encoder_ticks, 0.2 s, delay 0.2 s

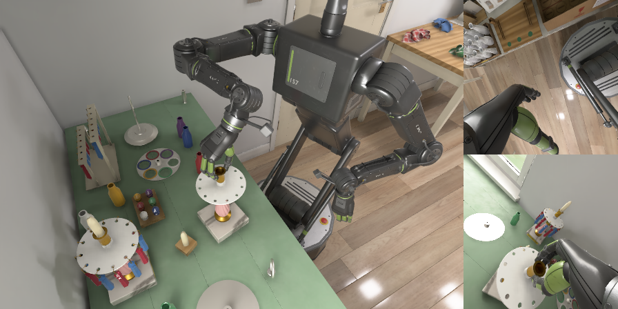R joints 93 15 -88 100 57 -93 91, 502 10 1024, -1 0 -100, 99 -13 -1, 23, tips 15 27 124, 25 67 126, 6 65 125, -10 43 56, -22 42 51. L joints -32 31 -14 125 15 -102 33, 85 269 698, -78 7 -62, -62 -19 76, 96, tips 15 12 123, 21 -106 124, 4 -106 125, -13 -107 122, -28 -104 102. Torso joints 433. Base. Camera 830 400 1630, -48 -49 -73, -71 70 -1
3111,2220,1042,3185,2697,990,3083,23,15,27,124,25,67,126,6,65,125,-10,43,56,-22,42,51,1681,2402,1891,3470,2221,889,2425,96,15,12,123,21,-106,124,4,-106,125,-13,-107,122,-28,-104,102,433,0,0,2048

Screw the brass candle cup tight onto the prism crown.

3130,2147,1024,3117,2731,872,3261,8,20,37,122,22,59,123,6,58,123,-11,43,56,-22,42,51,1680,2403,1891,3473,2221,887,2425,96,15,12,123,21,-106,124,4,-106,125,-13,-107,122,-28,-104,102,432,0,0,2048
